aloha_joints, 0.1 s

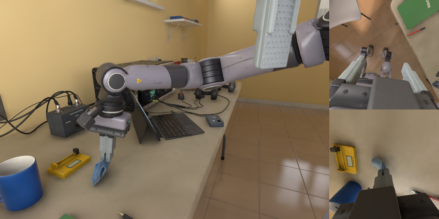R joints 55 52 -48 72 -120 87 -51, 535 -452 819, 16 -8 -98, -87 45 -18, 3. L joints 107 -5 -74 71 -78 108 -100, 400 -57 1086, 0 0 -100, 0 -100 0, 94. Torso joints 330. Camera 538 14 1095, -32 -89 -33, -94 34 -2
[1.862, -0.084, -1.297, 1.231, -1.368, 1.894, -1.753, 1.00, 0.953, 0.907, -0.843, 1.264, -2.092, 1.515, -0.893, 0.03, 0.330]

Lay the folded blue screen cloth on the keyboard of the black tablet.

[1.862, -0.084, -1.297, 1.232, -1.368, 1.894, -1.752, 1.00, 0.890, 1.078, -0.792, 1.480, -1.996, 1.544, -0.882, 0.00, 0.330]
